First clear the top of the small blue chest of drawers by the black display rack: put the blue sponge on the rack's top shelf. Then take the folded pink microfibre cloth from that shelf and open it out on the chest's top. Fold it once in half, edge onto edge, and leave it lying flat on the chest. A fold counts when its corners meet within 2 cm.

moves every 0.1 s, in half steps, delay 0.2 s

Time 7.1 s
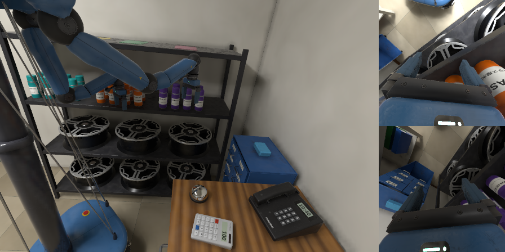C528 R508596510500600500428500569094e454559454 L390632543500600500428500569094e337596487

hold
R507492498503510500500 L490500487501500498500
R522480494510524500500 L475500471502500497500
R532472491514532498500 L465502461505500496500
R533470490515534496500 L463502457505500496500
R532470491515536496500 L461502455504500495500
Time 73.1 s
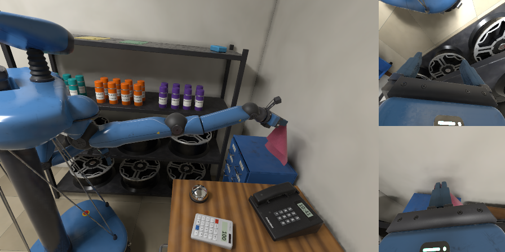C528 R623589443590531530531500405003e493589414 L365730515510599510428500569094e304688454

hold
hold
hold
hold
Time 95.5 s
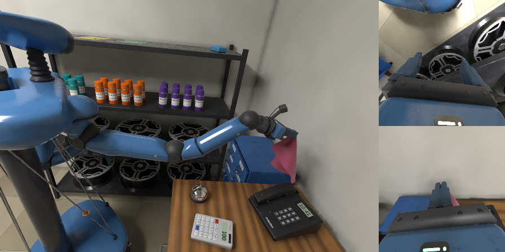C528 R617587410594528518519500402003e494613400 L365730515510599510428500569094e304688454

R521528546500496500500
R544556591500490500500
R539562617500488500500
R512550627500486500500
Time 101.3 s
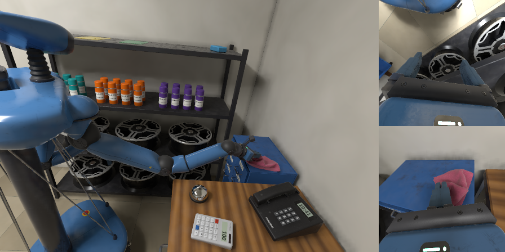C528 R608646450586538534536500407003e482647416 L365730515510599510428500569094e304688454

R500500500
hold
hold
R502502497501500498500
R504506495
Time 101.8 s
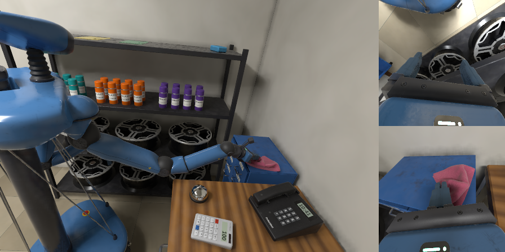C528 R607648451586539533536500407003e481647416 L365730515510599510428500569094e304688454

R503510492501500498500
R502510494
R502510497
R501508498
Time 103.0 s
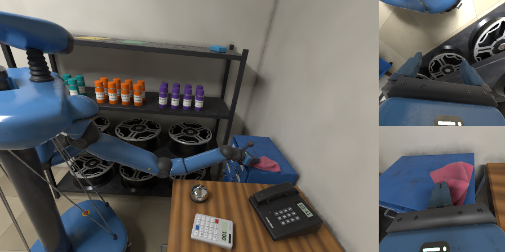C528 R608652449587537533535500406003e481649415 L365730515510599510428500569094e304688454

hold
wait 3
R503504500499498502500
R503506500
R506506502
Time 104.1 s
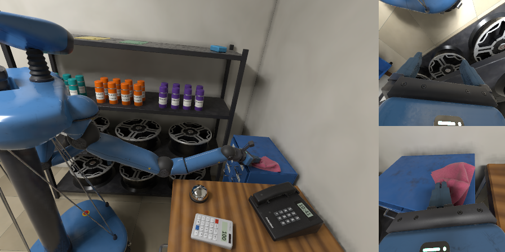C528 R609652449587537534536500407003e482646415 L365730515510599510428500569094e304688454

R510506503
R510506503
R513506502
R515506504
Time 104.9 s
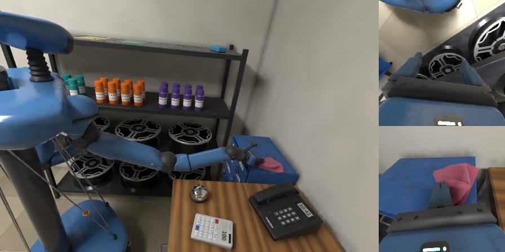C528 R614652450587536533536500407003e485640416 L365730515510599510428500569094e304688454

R513506502
R513506502
R512506501
R512506504
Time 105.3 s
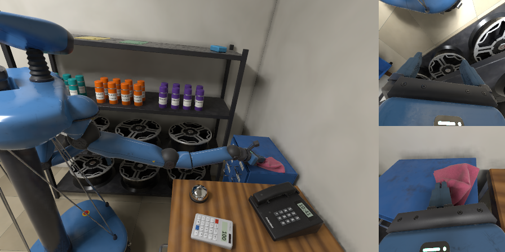C528 R617652451587536533536500407003e488633417 L365730515510599510428500569094e304688454

R514506505
R512506504
R509506502
R504506498
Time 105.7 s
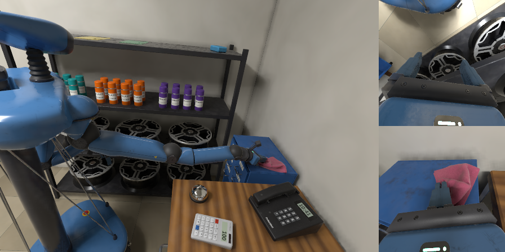C528 R619652452587536533536500407003e490627417 L365730515510599510428500569094e304688454

R501506498
hold
hold
R497492500
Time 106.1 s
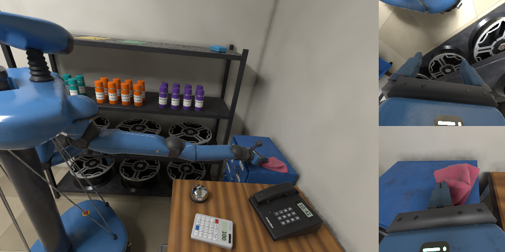C528 R620652452587536533536500407003e492619418 L365730515510599510428500569094e304688454

R493476500
R483472500500498500500
R471472498
R465484496
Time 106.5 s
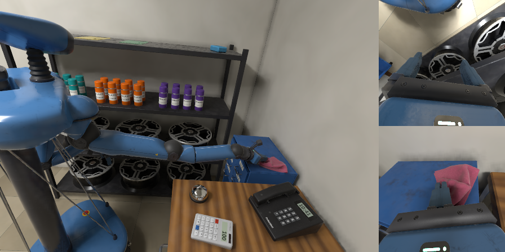C528 R620650452587537533535500407003e490626417 L365730515509599510428500569094e304688454

R465496496500498500500
R471510495499498502500
R476520495
R484518498
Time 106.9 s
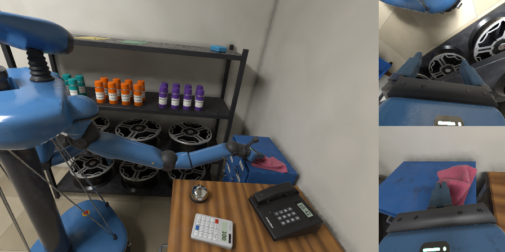C528 R612646451586537534537500407003e484643416 L365730515510599510428500569094e304688454

R493508500
hold
hold
hold
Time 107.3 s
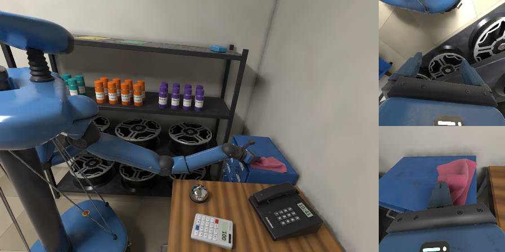C528 R609649451586538534537500407003e482646416 L365730515509599510428500569094e304688454

R500504500
R500508500
R500510500
R500508500
R498508499
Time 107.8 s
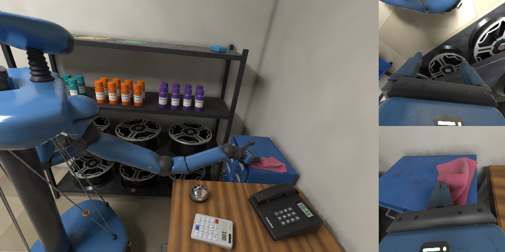C528 R609651451586538534537500407003e482646416 L365730515510599510428500569094e304688454

R498508499499500502500
R500508500
R500508500
R500510500
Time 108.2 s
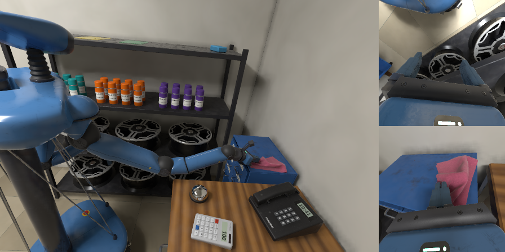C528 R609652451586538534537500407003e482647416 L365730515510599510428500569094e304688454

R500500500
hold
hold
hold
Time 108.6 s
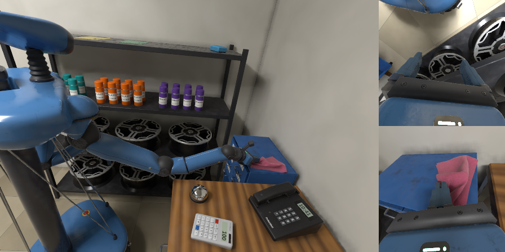C528 R609652451586538534537499407003e482647416 L365730515510599510428500569094e304688454

R500500500
hold
R499498502
R490486507501498498500
R480476513502498497500
R477474518502496497500
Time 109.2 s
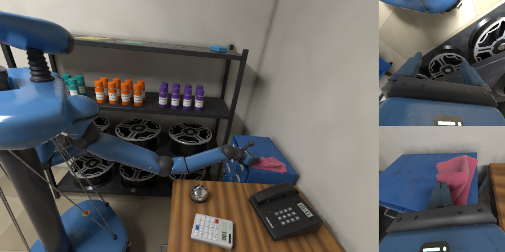C528 R608652451586538534537500407003e481648416 L365730515510599510428500569094e304688454

R473478522501494498500
R470482530501494498500
R467488533501494498500
R469492534500492500500
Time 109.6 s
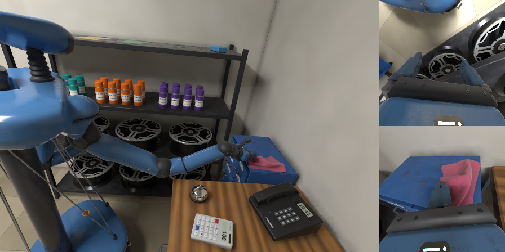C528 R604647454586536537540500408003e479651417 L365730515510599510428500569094e304688454

R469492534500492500500
R473498535500492500500
R479504534500494500500
R482508534502494501500
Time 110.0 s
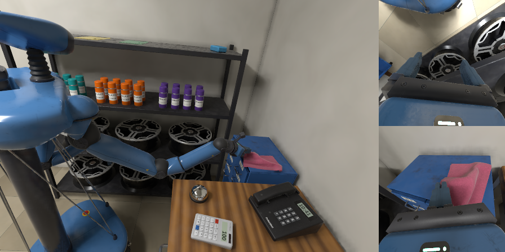C528 R597645462584536541544500410003e476654419 L365730515510599510428500569094e304688454

R483508532502494501500
R490504517500496500500
R496500505
hold
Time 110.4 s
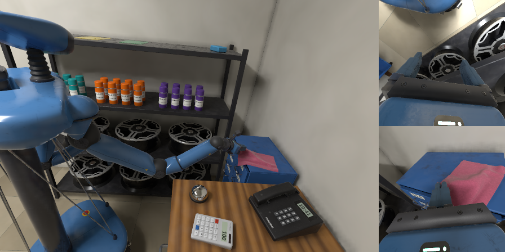C528 R593647469582536545548501412003e474656422 L365730515510599510428500569094e304688454

hold
hold
R518484493500502500500
R534472485500506500500
R541474479500508500500
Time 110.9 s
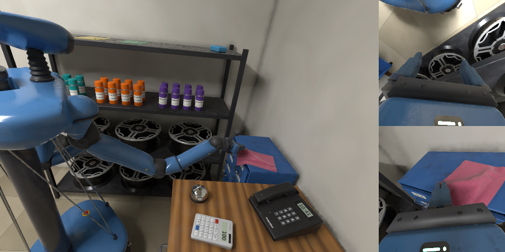C528 R593647470581536546549501413003e474656422 L365730515510599510428500569094e304688454

R541486476500508500500
R542494471500506500500
R539504472500506500500
R526514475
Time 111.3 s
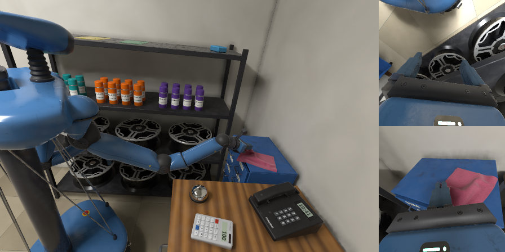C528 R603642464584536541544500410003e481647421 L365730515510599510428500569094e304688454

R512522481499502502500
R500528490
R494530495499502502500
R494520495
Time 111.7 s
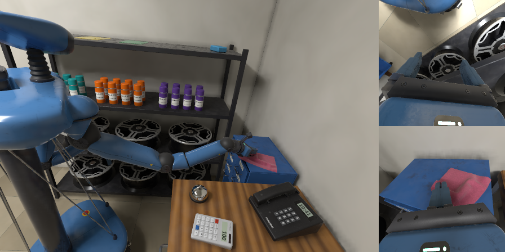C528 R607647460584537539542500409003e482645419 L365730515510599510428500569094e304688454

hold
R500500500
hold
R499500502
R497502500
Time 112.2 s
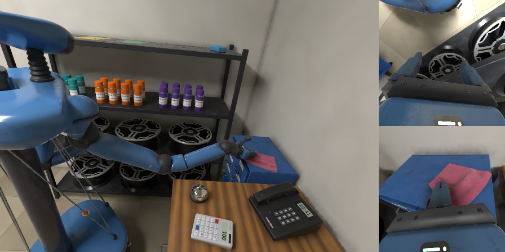C528 R606649460585537538541500409003e481647419 L365730515510599510428500569094e304688454

R496508499
R497510500
R499510502
R500510500
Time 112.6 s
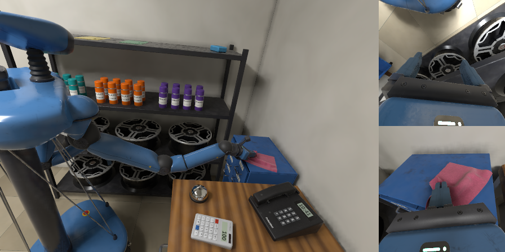C528 R605650460585537538541500409003e480648419 L365730515510599510428500569094e304688454

R500508500
R500508500
R500508500
R500510500
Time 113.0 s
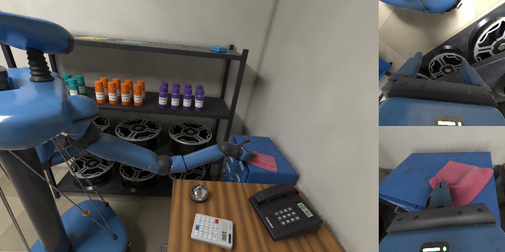C528 R605652460585537538541500409003e480648419 L365730515510599510428500569094e304688454

R500512500
R498512499
R500502500
hold
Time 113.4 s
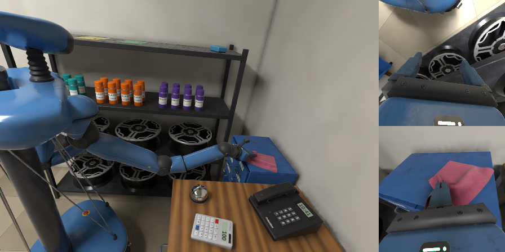C528 R605652460585536538541500409003e480649419 L365730515510599510428500569094e304688454

hold
R500502500500500500500
hold
hold
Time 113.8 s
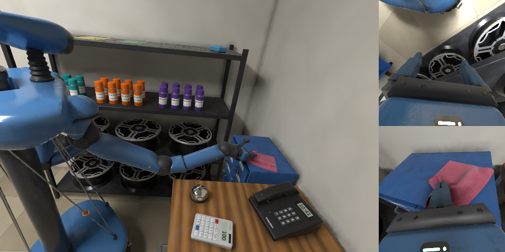C528 R605652460585537538541500409003e480649419 L365730515510599510428500569094e304688454

R501504498499500502500
R501506498498500503500
R503506500
R506506502499498502500
R509506504500498500500
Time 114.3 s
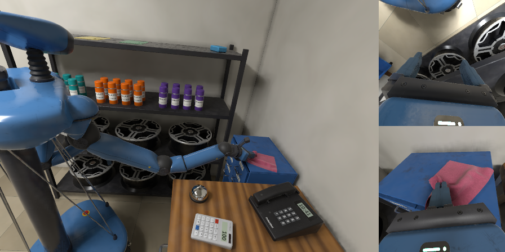C528 R605652460585537538541500409003e480648419 L365730515510599510428500569094e304688454

R511506506
R511506508
R511506508
R510506507
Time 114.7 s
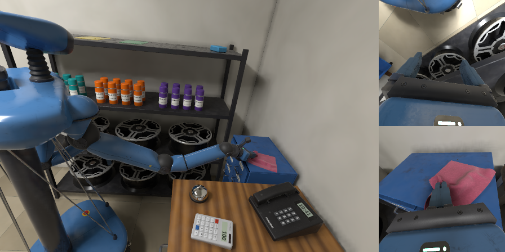C528 R607652460584537539542500409003e481646419 L365730515510599510428500569094e304688454

R510506507
R511506508
R511506508
R511506508
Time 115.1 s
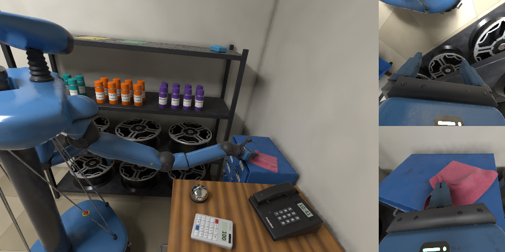C528 R609652462584537539542500409003e483642421 L365730515510599510428500569094e304688454

R511506508
R510506507499498502500
R510506507
R510506507
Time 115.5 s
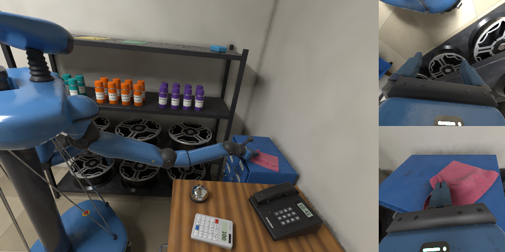C528 R611652464584537539542500409003e485639421 L365730515510599510428500569094e304688454

R510506507
R510506507
R512506507
R512506507
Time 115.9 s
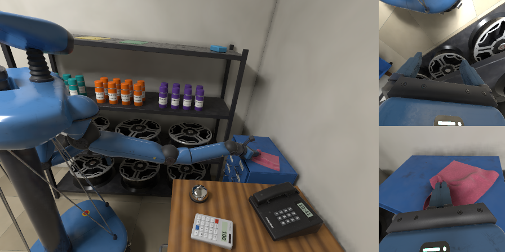C528 R613652465584537539543500410003e487632422 L365730515510599510428500569094e304688454

R510506507
hold
R502506501
hold
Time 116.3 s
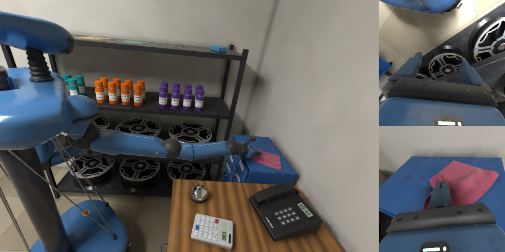C528 R615652467584537539543500409003e489624423 L365730515510599510428500569094e304688454

hold
R498490503500498500500
R494472508
R488466513500498500500
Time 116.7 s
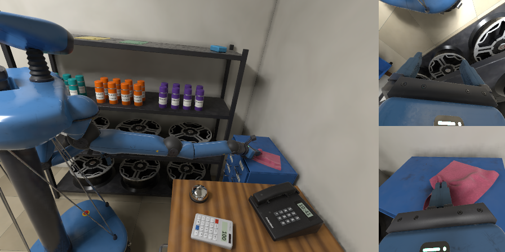C528 R615652467584537540543500410003e489625423 L365730515510599510428500569094e304688454

R481468518501496498500
R475480526501494498500
R475488534
R472494537500494500500
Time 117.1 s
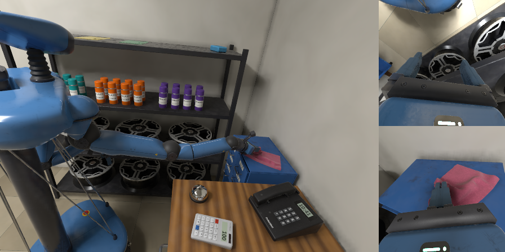C528 R613646470583537541544500410003e487630424 L365730515510599510428500569094e304688454

R472496537500494500500
R476500535500494500500
R480508530500494500500
R485514526
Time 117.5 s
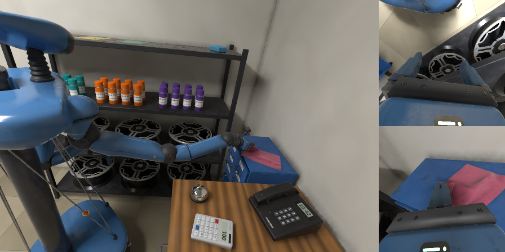C528 R607644477582537545548500412003e484636427 L365730515509599510428500569094e304688454

R486518525500496500500
R486520525500496500500
R488518523500496500500
R494510515
